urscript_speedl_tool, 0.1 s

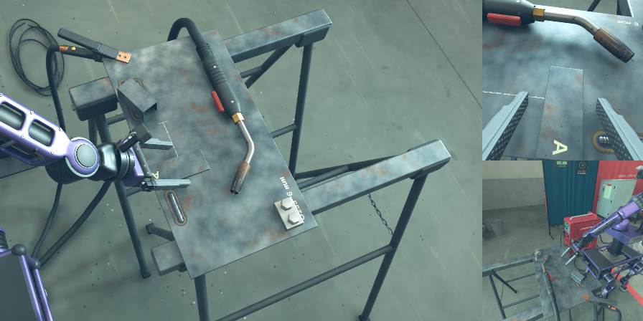R 4 925 414, 68 66 32, 43 -1 -90, 80. Camera 1754, 14 90 42, 99 -15 0

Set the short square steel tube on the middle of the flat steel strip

speedl(in_tool([0.034, -0.049, -0.075, 0.45, 0.02, -0.45]), a=5)
rq_move(0)
